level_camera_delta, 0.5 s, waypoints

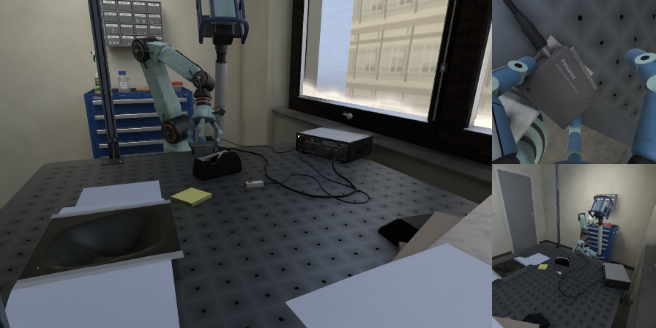R -169 295 1200, 1 92 -39, -86 -20 -48, 111, tips 0 -57 145, 63 36 147, -51 32 146. Camera 338, 0 30 95, 100 0 0

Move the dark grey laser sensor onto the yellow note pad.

R506357405500504500485t500515499i499500500m514483499
